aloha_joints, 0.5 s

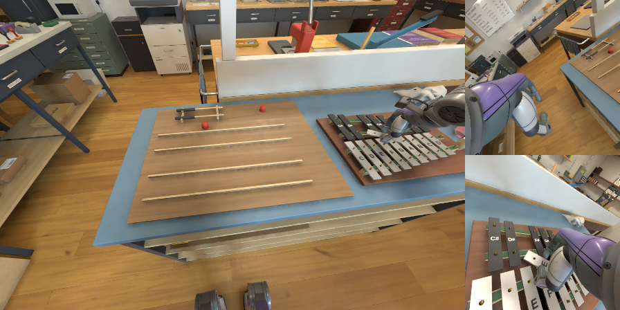R joints 86 95 -69 105 55 -56 68, 455 -537 54, 4 2 -100, 74 -67 1, 10, tips 18 29 107, 18 63 108, 7 45 63, -10 43 56. L joints 146 97 -83 114 90 -87 16, 400 437 263, 0 0 -100, -100 1 0, 16, tips 17 -25 107, 18 -69 108, 6 -44 74, -10 -41 66. Torso joints 398. Base. Head -8 52. Camera 171 -11 411, 61 -9 -79, -14 -99 0
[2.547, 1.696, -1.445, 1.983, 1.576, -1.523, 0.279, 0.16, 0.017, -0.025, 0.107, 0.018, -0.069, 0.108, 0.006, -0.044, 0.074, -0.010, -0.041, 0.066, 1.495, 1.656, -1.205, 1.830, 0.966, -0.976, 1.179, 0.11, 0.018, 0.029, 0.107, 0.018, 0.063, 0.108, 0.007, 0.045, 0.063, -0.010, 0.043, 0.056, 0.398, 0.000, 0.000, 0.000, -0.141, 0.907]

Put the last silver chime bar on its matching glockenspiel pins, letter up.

[2.547, 1.695, -1.445, 1.983, 1.576, -1.523, 0.280, 0.16, 0.017, -0.026, 0.107, 0.018, -0.069, 0.108, 0.006, -0.044, 0.074, -0.010, -0.041, 0.066, 1.483, 1.543, -1.130, 1.338, 0.960, -1.134, 1.313, 0.00, 0.018, 0.036, 0.104, 0.019, 0.056, 0.105, 0.007, 0.045, 0.063, -0.010, 0.042, 0.057, 0.398, 0.000, 0.000, 0.000, -0.142, 0.907]
